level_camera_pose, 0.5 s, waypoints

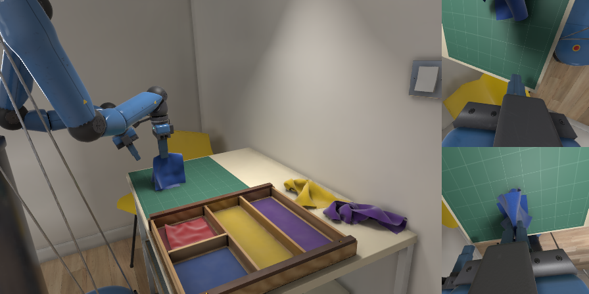R -244 363 1088, -1 100 0, 40 1 -92, 10. L -388 410 1213, 35 93 11, -85 36 -39, 0. Base. Camera 1286, -2 31 95, 100 7 0
R439591522499600500540501408010 L403603553535593511415536461000 B500500500

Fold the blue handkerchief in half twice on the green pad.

R439591522497600506540507408005 L417605547536592486416526452000
